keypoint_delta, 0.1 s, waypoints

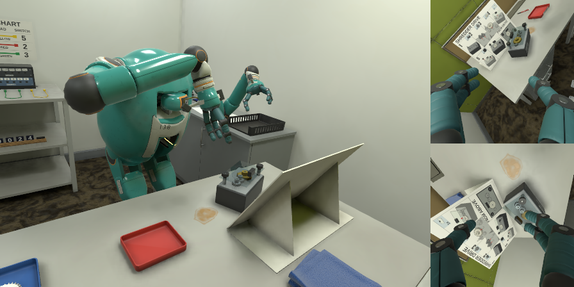R 41 258 742, 40 91 -12, -30 25 92, 86, tips 0 -55 146, 12 47 147, -12 47 147. L 223 240 1193, 10 51 -85, -84 50 21, 87, tips 0 55 146, 12 -48 147, -12 -48 147. Base. Camera 519, 3 35 93, 100 -9 0

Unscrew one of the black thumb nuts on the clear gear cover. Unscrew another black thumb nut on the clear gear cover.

R514515510466519510499496498t500506500i500492500m500492500 L503495466510515518485523506t500495500i500508500m500508500 B500500500
